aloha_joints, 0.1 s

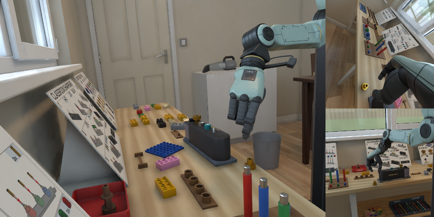R joints 0 -12 103 18 -58 -45, 477 57 108, 8 -13 -99, 81 59 -1, 21, tips 19 28 148, 20 84 150, 8 53 89, -13 48 80. Torso joints 783. Base. Camera 955 542 325, -42 -88 -21, -89 45 -9
[0.008, -0.216, 1.800, 0.313, -1.006, -0.783, 0.18, 0.019, 0.028, 0.148, 0.020, 0.084, 0.150, 0.008, 0.053, 0.089, -0.013, 0.048, 0.080, 0.783, 0.000, 0.000, 0.000]

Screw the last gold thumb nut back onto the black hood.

[-0.143, -0.259, 1.801, 0.059, -0.867, -0.494, 0.18, 0.019, 0.028, 0.148, 0.019, 0.084, 0.150, 0.007, 0.053, 0.090, -0.013, 0.048, 0.080, 0.783, 0.000, 0.000, 0.000]
